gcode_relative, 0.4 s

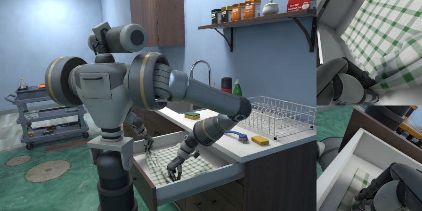R 250 -181 803, -14 -10 -98, -57 82 0, 0, tips 12 30 105, 20 39 104, 5 38 105, -8 36 47, -18 35 43. L 532 94 799, -4 28 -96, -72 66 21, 0, tips 12 -34 106, 22 -43 106, 8 -46 107, -8 -36 47, -18 -35 43. Camera -672 -493 1425, 90 37 -25, 36 -93 -6

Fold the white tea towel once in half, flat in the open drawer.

T2 G91 G1 X6.9 Y-5.8 Z-12.6 A-7.1 B-6.6 C-1.3 S0.3
